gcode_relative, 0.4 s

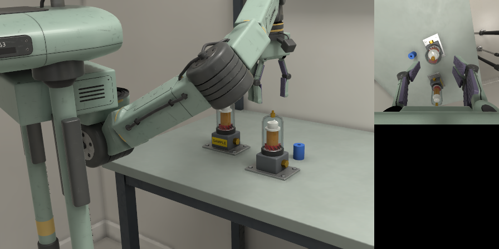R 625 -112 209, 0 -1 -100, -99 10 0, 75. Base. Camera -176 -1008 511, 50 81 -30, 84 -54 -4

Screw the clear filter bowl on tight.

G91 G1 X-12.2 Y0.2 Z15.3
